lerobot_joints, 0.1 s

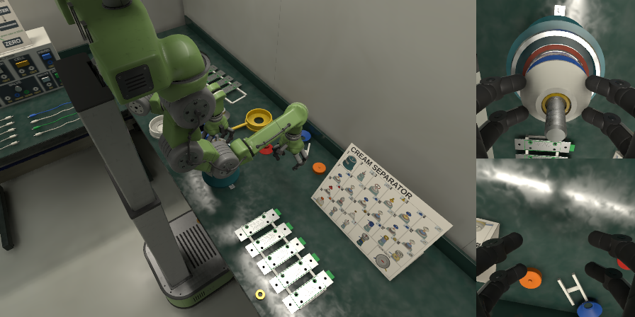R joints 3 -16 47 74 130 134 22, 458 -215 945, 0 0 -100, -26 96 0, 64, tips 19 -40 141, 18 40 141, -18 39 141, -18 -40 141. L joints -49 -43 57 96 122 145 -6, 254 1 981, 0 0 -100, 100 5 0, 56, tips 19 36 137, 18 -36 136, -18 -36 136, -18 36 137. Torso joints 847. Base. Camera -136 -773 1919, 34 54 -77, 83 -55 -2
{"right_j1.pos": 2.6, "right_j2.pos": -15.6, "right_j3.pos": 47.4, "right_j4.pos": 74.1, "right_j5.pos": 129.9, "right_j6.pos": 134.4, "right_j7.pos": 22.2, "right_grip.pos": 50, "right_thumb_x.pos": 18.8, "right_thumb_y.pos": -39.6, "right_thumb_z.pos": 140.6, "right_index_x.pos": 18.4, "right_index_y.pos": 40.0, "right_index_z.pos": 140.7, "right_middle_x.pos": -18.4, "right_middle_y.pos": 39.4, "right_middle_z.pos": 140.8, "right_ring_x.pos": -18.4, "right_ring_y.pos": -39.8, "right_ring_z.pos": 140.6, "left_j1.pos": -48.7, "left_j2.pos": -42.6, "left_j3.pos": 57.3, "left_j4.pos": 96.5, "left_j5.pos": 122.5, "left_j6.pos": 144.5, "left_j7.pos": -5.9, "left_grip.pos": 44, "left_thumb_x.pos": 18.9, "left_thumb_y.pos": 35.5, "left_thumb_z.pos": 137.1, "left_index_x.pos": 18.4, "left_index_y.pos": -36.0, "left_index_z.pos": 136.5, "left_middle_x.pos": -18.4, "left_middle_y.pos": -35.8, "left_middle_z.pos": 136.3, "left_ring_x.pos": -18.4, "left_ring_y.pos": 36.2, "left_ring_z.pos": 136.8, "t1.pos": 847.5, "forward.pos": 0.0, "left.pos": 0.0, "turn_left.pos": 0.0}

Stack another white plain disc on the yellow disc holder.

{"right_j1.pos": 2.6, "right_j2.pos": -15.7, "right_j3.pos": 47.5, "right_j4.pos": 74.1, "right_j5.pos": 129.8, "right_j6.pos": 134.5, "right_j7.pos": 22.0, "right_grip.pos": 50, "right_thumb_x.pos": 18.8, "right_thumb_y.pos": -39.7, "right_thumb_z.pos": 140.5, "right_index_x.pos": 18.4, "right_index_y.pos": 40.0, "right_index_z.pos": 140.8, "right_middle_x.pos": -18.4, "right_middle_y.pos": 39.3, "right_middle_z.pos": 141.2, "right_ring_x.pos": -18.4, "right_ring_y.pos": -39.7, "right_ring_z.pos": 140.7, "left_j1.pos": -48.6, "left_j2.pos": -41.6, "left_j3.pos": 55.0, "left_j4.pos": 96.9, "left_j5.pos": 124.0, "left_j6.pos": 142.6, "left_j7.pos": -4.4, "left_grip.pos": 32, "left_thumb_x.pos": 18.8, "left_thumb_y.pos": 31.4, "left_thumb_z.pos": 136.2, "left_index_x.pos": 18.4, "left_index_y.pos": -28.4, "left_index_z.pos": 135.1, "left_middle_x.pos": -18.4, "left_middle_y.pos": -28.3, "left_middle_z.pos": 135.0, "left_ring_x.pos": -18.4, "left_ring_y.pos": 27.2, "left_ring_z.pos": 134.7, "t1.pos": 847.5, "forward.pos": -0.1, "left.pos": 0.2, "turn_left.pos": 0.0}
